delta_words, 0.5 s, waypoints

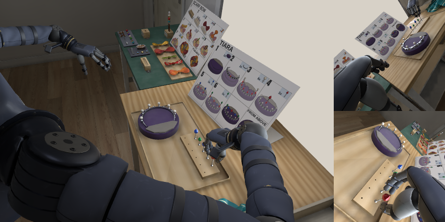R 161 658 529, 2 100 5, -48 -3 88, 24, tips 15 27 124, 24 66 126, 7 66 125, -10 40 66, -21 39 60. L -313 593 951, 34 94 -8, -91 35 22, 96, tips 15 12 123, 21 -106 124, 4 -106 125, -13 -107 122, -28 -104 102. Base. Camera 738, 0 66 75, 100 -1 0

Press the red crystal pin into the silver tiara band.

R down 2 tipaway 0 close 12t500506500i500494500m500495500r500500499l500500500 L right 0t500500500 B500500500
